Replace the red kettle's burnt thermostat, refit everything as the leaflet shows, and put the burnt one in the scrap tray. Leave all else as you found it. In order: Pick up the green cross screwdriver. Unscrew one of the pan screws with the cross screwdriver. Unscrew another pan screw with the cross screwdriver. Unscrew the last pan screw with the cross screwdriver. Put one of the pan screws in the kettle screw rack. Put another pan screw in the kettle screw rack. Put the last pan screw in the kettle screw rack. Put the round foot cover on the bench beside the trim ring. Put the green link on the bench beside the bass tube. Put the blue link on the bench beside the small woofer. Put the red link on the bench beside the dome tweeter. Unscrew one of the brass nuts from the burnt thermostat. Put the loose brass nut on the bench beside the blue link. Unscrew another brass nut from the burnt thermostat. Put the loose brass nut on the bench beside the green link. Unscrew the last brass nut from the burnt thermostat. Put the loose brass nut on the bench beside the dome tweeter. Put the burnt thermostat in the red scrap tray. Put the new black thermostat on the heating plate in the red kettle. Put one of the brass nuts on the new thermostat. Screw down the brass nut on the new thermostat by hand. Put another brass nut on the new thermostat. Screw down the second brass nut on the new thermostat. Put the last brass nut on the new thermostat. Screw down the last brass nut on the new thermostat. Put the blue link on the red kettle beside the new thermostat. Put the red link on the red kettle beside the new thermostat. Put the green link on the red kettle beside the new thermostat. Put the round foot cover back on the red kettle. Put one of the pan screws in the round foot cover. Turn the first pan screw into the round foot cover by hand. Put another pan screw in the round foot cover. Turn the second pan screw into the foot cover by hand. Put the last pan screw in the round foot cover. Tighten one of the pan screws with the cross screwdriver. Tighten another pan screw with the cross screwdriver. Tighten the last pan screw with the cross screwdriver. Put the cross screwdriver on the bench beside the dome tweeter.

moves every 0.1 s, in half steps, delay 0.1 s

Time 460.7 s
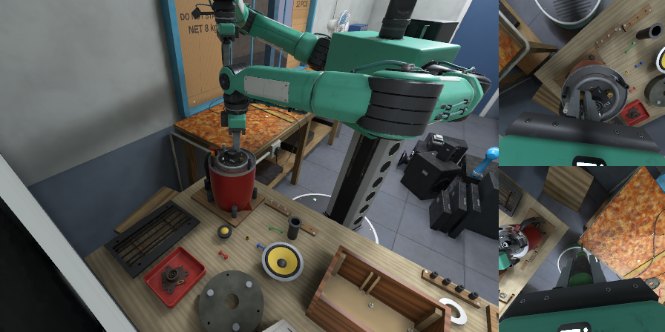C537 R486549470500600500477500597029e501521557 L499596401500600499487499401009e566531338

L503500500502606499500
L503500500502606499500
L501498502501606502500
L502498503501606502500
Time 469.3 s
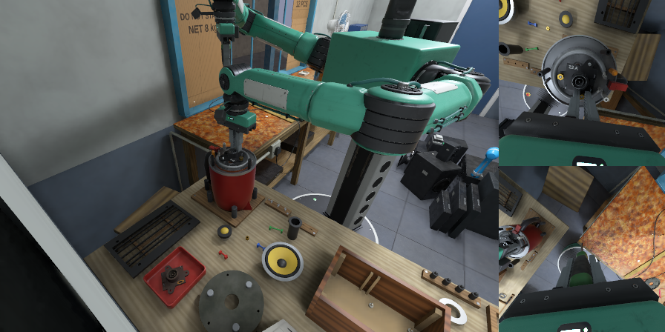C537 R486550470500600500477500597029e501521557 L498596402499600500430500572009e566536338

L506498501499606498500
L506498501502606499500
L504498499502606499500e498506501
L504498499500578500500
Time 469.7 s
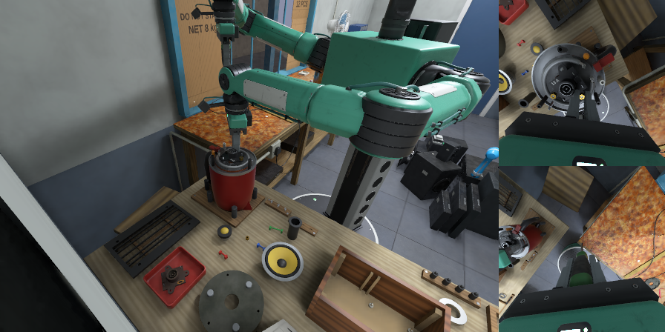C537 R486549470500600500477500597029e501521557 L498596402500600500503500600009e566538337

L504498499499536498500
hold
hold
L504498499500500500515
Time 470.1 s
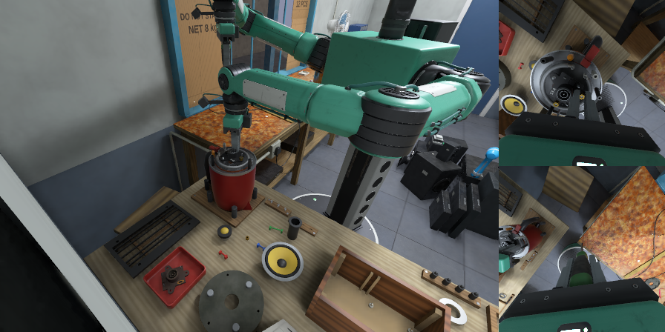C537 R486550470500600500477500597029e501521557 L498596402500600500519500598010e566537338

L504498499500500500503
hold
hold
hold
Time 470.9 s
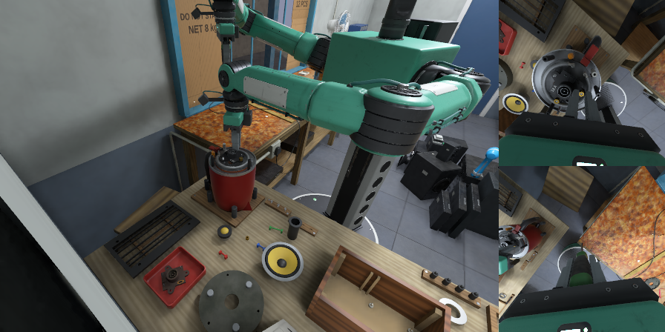C537 R486549470500600500477500597029e501521557 L499593402500600500512500599013e566536338

L502488499500414500503
L502496499500408500500
L502504499500408500500
L504512499500410500500e497494505
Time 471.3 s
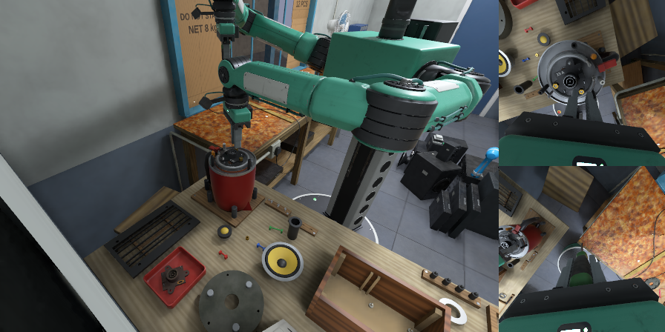C537 R486549470500600500477500597029e501521557 L498592402500600500447500585016e566534338

L504516499500432500500e498500501
L503516500501470502500
L503512500
L503506498500500500485
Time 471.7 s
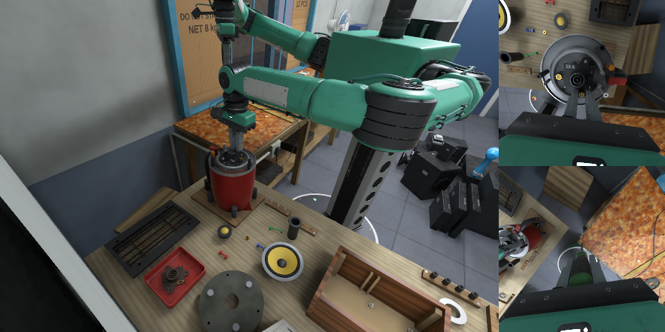C537 R486550470500600500477500597029e501521557 L498596402500600500424500565016e566535338

hold
hold
hold
hold
L503498500498522501500
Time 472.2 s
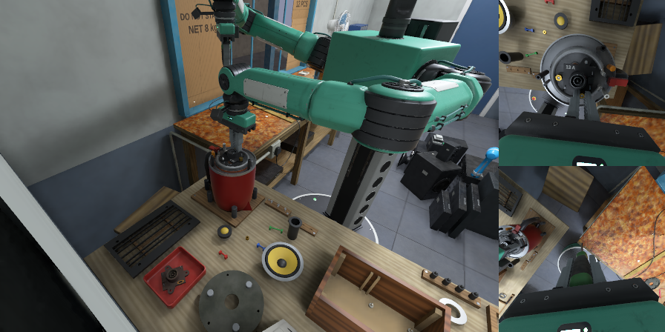C537 R486549470500600500477500597029e501521557 L498596402500600500424500565010e566535338

L503498500498554501500
L503498500500572500500
L503500500500578500500
L503500500500578500500
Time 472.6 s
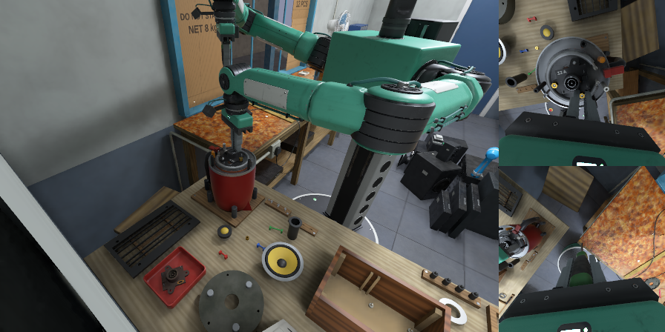C537 R486549470500600500477500597029e501521557 L498596402500600499462500592011e566536338

L503498500500578500500
L501498502500558500500
L501498502500526500500
hold
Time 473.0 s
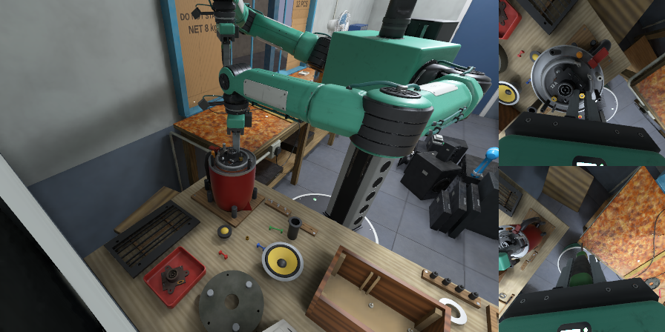C537 R486549470500600500477500597029e501521557 L498596402500600499502501600011e566537338

hold
L503498500501500502514
L502498499501500502503
hold
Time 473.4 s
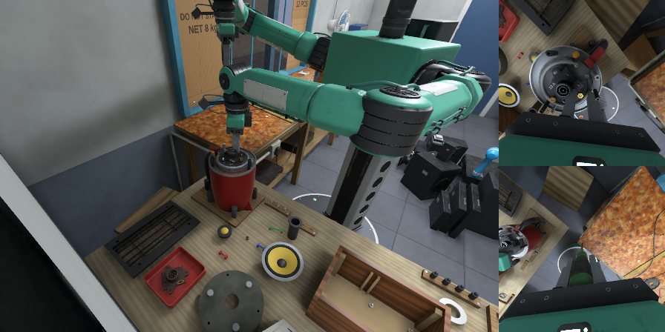C537 R486549470500600500477500597029e501521557 L498596402500600500503500600023e566537338

hold
hold
hold
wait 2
L504496499
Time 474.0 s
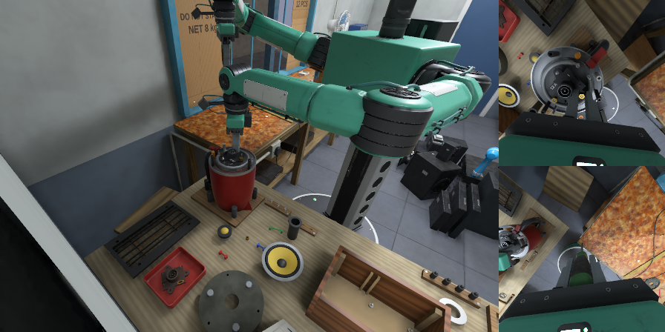C537 R486549470500600500477500597029e501521557 L498596402500600500502500600014e566537337

L504486499
L504472499
L505454493
L506446485500494500500
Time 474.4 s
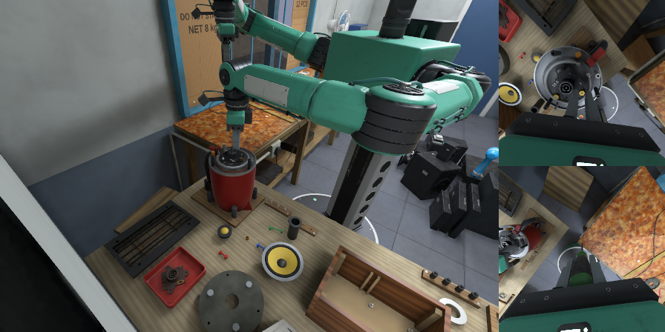C537 R486549470500600500477500597029e501521557 L499591401499600500502500600014e567534337

L513462462500464500500
L520484435500430500505e534484465
L523496423502416499500
L520498420502414499503
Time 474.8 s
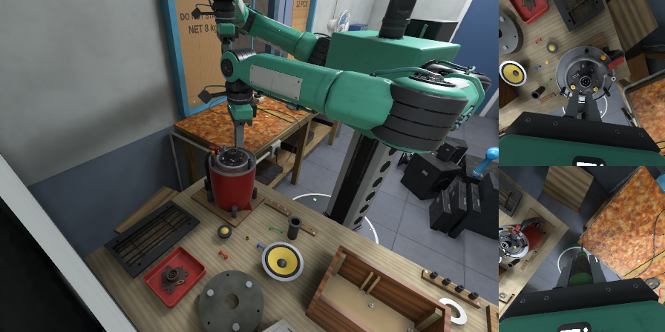C537 R486550470500600500477500597029e501521557 L502586389500600500460500591019e574531330

L520498423500414500500
L523498426500414500500
L523496423500414500500
L522496421500414500503e542494469
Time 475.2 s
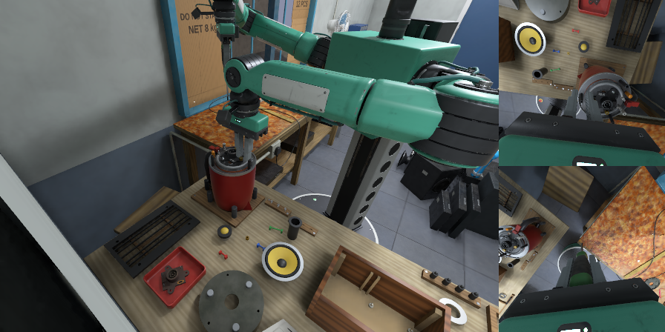C537 R486549470500600500477500597029e501521557 L506586372500600500412500548017e584530321

L520504423500414500500e542494472
L518520427500414500500
L516542443500414500500
L510562461500414500500
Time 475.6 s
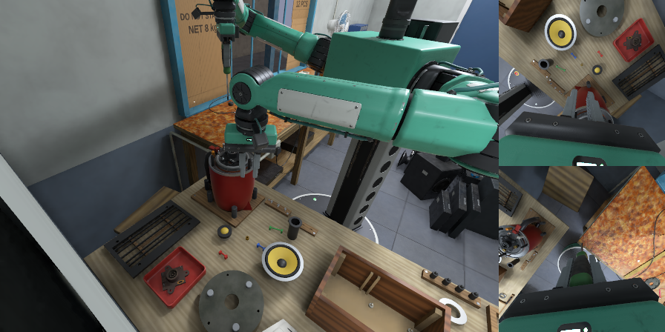C537 R486549470500600500477500597029e501522557 L509590357500600500401500484020e593531315

L505574481498414501500
L502580493498414501500
L504580499500414500500e491530502
L504578499500420500500
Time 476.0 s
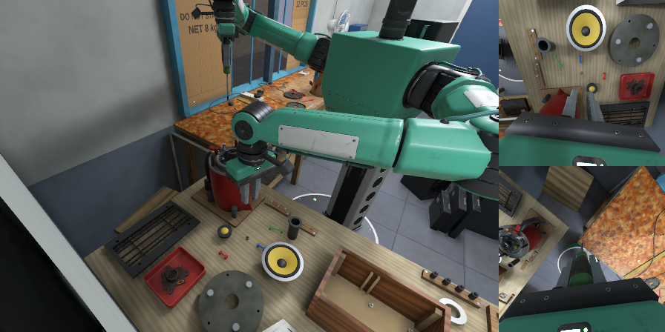C537 R486549470500600500477500597029e501521557 L510608354500600500432500427020e593538314

L503576500500450500500
L501578502500482500500
L500576500
L502574499
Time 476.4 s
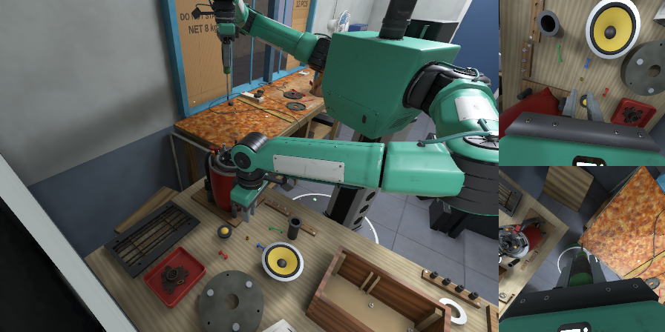C537 R486549470500600500477500597029e501521557 L509625354501600500450500413020e591546315

L502564499
L503554500
L506542501
L504530502
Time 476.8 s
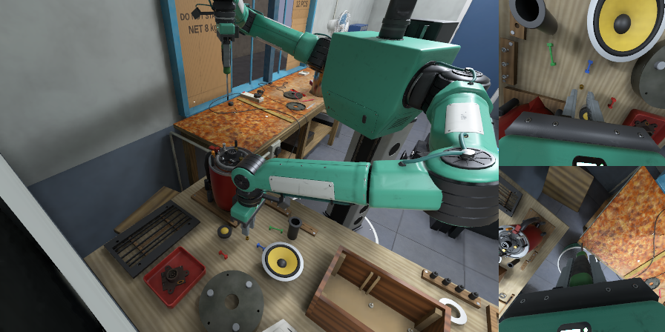C537 R486549470500600500477500597029e501521557 L510638354500600500450500414020e589553316

L503514500
L503502500
L503498500
hold
hold
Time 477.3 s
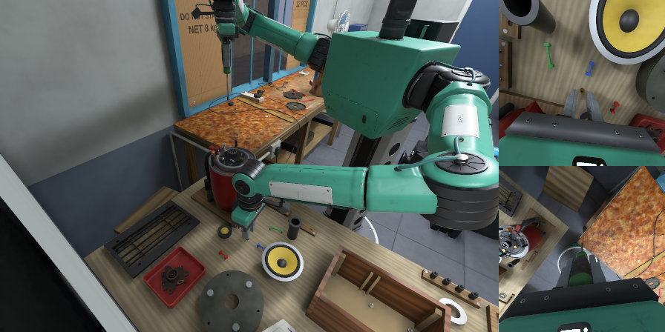C537 R486549470500600500477500597029e501521557 L510640354500600500450500414020e589554316

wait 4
L500506500501488502503
L500516500501476502497e494508505
L500522500500472500500e491508507
L498522501500474500500
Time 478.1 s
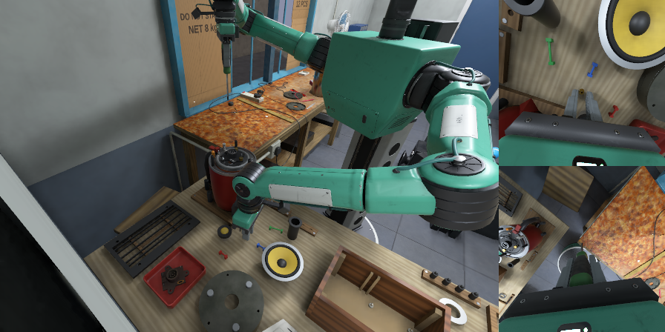C537 R486549470500600500477500597029e501521557 L509643354500600500463500407017e589555317

L498518501500484500500
L502514499498494501500
L503506500498498501500
hold
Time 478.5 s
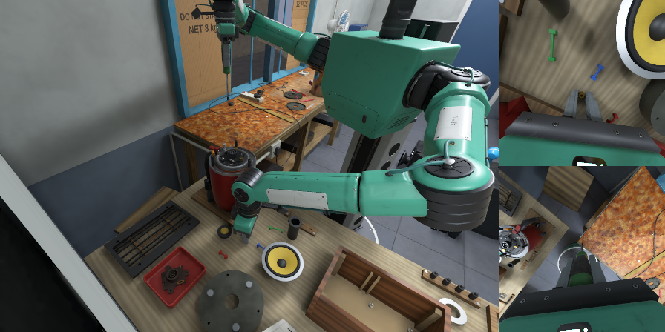C537 R486549470500600500477500597029e501521557 L509647355500600500470500405017e588557318

hold
L502498499500500500484
hold
hold
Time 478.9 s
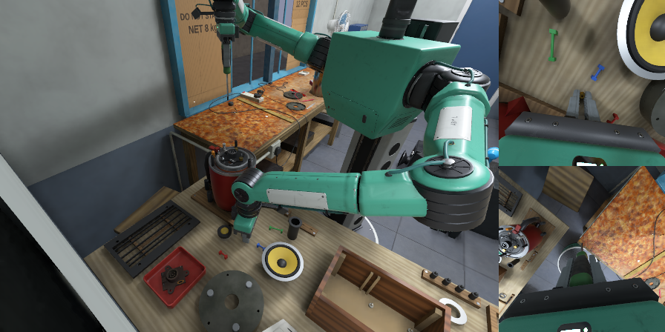C537 R486549470500600500477500597029e501521557 L509647355500600500470500405010e588557318

hold
hold
hold
L503480500
L503460500
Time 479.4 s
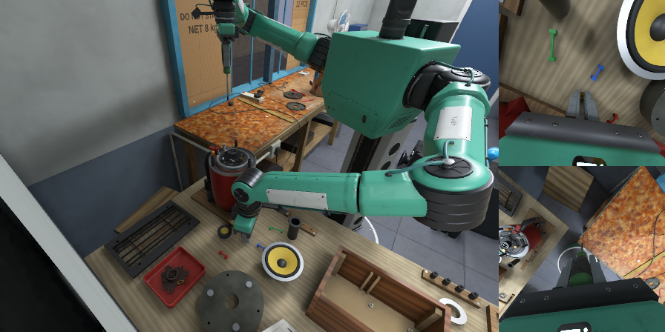C537 R486549470500600500477500597029e501521557 L509645355500600500470500405009e588556317

L503434500
L504412502500494500500
L505398503500470500500
L507394502502444499500
